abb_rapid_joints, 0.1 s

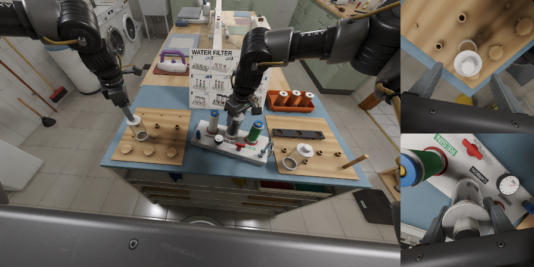R joints 108 12 -113 94 -69 16 133, 535 -104 1017, 0 0 -100, -63 77 0, 56. L joints 121 40 -122 108 -72 19 94, 508 319 1071, 0 0 -100, -87 -50 0, 77. Torso joints 782. Camera 124 7 1469, 59 5 -80, 9 -100 0
T_ROB_R: MoveAbsJ [107.8,11.7,-113.2,94.4,-69.4,16.0,132.6], vmax, fine, tool0;
T_ROB_R: g_MoveTo 56.1;
T_ROB_L: MoveAbsJ [120.8,40.2,-122.1,107.7,-72.2,18.8,93.8], vmax, fine, tool0;
T_ROB_L: g_MoveTo 76.7;
Set_torso [781.7];

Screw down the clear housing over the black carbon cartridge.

T_ROB_R: MoveAbsJ [107.4,12.1,-112.4,94.2,-70.3,15.8,145.0], vmax, fine, tool0;
T_ROB_R: g_MoveTo 46.5;
T_ROB_L: MoveAbsJ [120.9,40.2,-122.0,107.7,-72.2,18.8,93.8], vmax, fine, tool0;
Set_torso [780.9];
